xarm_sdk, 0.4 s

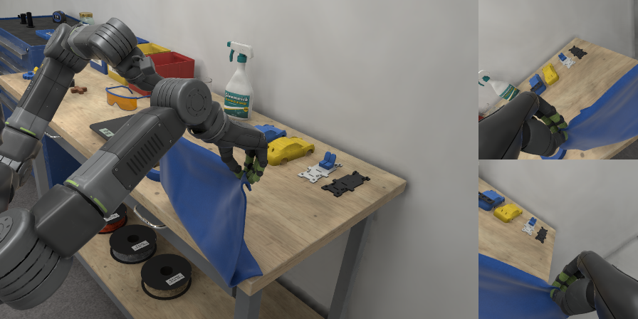R 652 70 196, 16 12 -98, 80 57 20, 0, tips 15 42 123, 17 57 126, 2 53 125, -13 47 122, -27 49 109. L 477 238 198, 3 -4 -100, -76 -64 0, 0, tips 16 -39 124, 23 -54 126, 5 -51 125, -13 -48 122, -28 -49 110. Camera 632 -619 595, 1 88 -47, 100 3 8
right.set_servo_cartesian([651.6, 70.4, 195.9, 168.7, -0.2, 125.8])
right.set_gripper_position(0)
right.move_thumb(14.9, 42.4, 122.9)
right.move_index(17.1, 56.9, 125.9)
right.move_middle(2.3, 52.9, 125.5)
right.move_ring(-13.0, 47.4, 121.7)
right.move_little(-27.2, 48.7, 109.4)
left.set_servo_cartesian([477.0, 238.0, 198.1, 179.8, -2.6, -49.9])
left.set_gripper_position(0)
left.move_thumb(16.2, -39.3, 124.0)
left.move_index(22.7, -53.7, 126.1)
left.move_middle(4.7, -51.5, 125.0)
left.move_ring(-12.5, -47.5, 122.1)
left.move_little(-27.6, -49.1, 109.6)

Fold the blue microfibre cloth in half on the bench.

right.set_servo_cartesian([653.6, 72.3, 229.1, 164.1, 0.0, 126.4])
right.set_gripper_position(1)
right.move_thumb(19.6, 71.0, 107.6)
right.move_index(19.9, 35.2, 116.4)
right.move_middle(4.5, 41.9, 120.0)
right.move_ring(-13.0, 47.3, 121.7)
right.move_little(-27.0, 48.7, 109.4)
left.set_servo_cartesian([477.8, 234.9, 229.2, 183.4, -4.5, -50.7])
left.move_thumb(19.2, -72.8, 106.7)
left.move_index(18.8, -32.2, 115.9)
left.move_middle(5.0, -42.3, 119.9)
left.move_ring(-12.5, -48.1, 122.0)
left.move_little(-27.5, -49.4, 109.6)
